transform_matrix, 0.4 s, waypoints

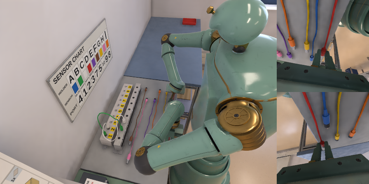R 253 -248 33, 0 -58 -82, 100 0 0, 12. L 248 137 30, 1 41 -91, -100 -1 -1, 14. Base. Camera 269 549 836, 20 -67 -72, -97 -24 -5
right matrix: 0.002 1.000 0.005 0.253 0.818 0.001 -0.576 -0.248 -0.576 0.005 -0.818 0.033; gripper: 0.012
left matrix: 0.014 -1.000 0.008 0.248 -0.913 -0.010 0.408 0.137 -0.408 -0.014 -0.913 0.030; gripper: 0.014
base: 0.000 0.000 0.000

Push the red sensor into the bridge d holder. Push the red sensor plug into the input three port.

right matrix: 0.042 0.999 0.016 0.267 0.924 -0.033 -0.382 -0.227 -0.381 0.031 -0.924 0.083; gripper: 0.000
left matrix: 0.169 -0.982 0.082 0.259 -0.959 -0.145 0.243 0.124 -0.227 -0.119 -0.966 0.069; gripper: 0.000
